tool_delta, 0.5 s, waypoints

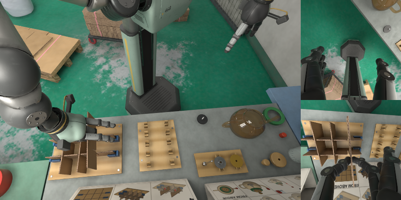R -210 485 131, 10 99 2, 98 -11 19, 0, tips 0 -7 144, 23 86 142, 0 8 146, -23 78 145. L 344 404 500, 0 100 0, -71 0 -70, 126, tips 0 76 145, 23 -74 147, 0 -74 147, -23 -74 147. Base. Camera 673, -1 87 49, 100 1 0

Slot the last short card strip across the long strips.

R500498509500499512501t500514493i500501500m500478488r500500500 L500500500500500500500 B500500500
